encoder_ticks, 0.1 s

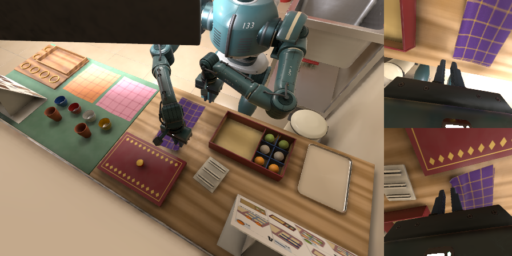R joints 87 -2 -86 43 85 -91 44, 583 1 77, 0 -1 -100, 3 -100 1, 14. L joints 79 15 -83 117 82 -99 101, 319 -3 78, 1 1 -100, 3 -100 -1, 14. Torso joints 304. Base. Camera 860 268 785, -44 -31 -85, -51 86 -5
3036,2022,1072,2538,3010,1012,2545,14,2946,2221,1108,3376,2976,920,3203,14,304,0,0,2048

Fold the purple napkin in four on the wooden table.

3043,2021,1083,2536,3008,999,2544,14,2956,2218,1119,3374,2992,911,3205,14,303,0,0,2048
